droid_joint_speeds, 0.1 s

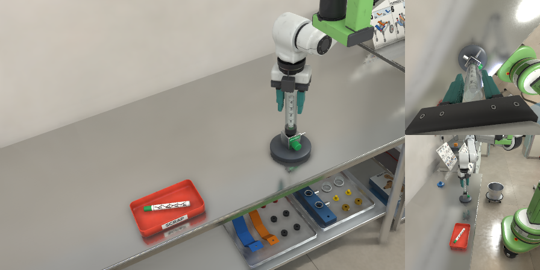R joints 39 91 -111 140 74 -75 -32, 669 123 160, 0 0 -100, -71 -70 0, 42. Torso joints 481. Base. Camera -91 631 856, 73 -24 -65, -40 -91 -12

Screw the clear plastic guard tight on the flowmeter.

[-0.06, 0.40, 0.13, 0.08, 0.34, 0.21, -2.02, 0.55, -0.107, 0.000, 0.000, 0.00]
